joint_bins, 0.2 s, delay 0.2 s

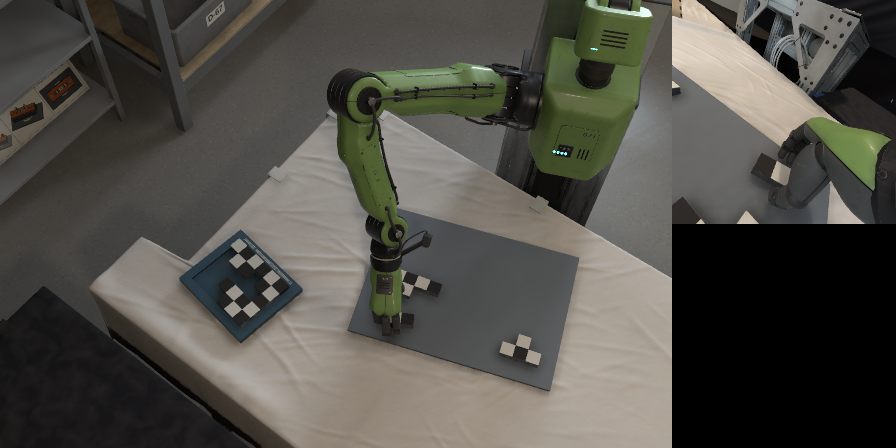R joints -46 130 121 -20 131, 473 -291 31, -1 12 -99, 100 8 0, 42, tips 15 18 124, 24 75 125, 6 75 125, -10 40 66. Torso joints 529. Base. Camera 1277 -194 1753, -50 -14 -86, -24 97 -1

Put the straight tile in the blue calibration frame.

128 128 128 128 128 86 128 130 128 128 126 128 128 126 128 128 128 128 128 128 128 128
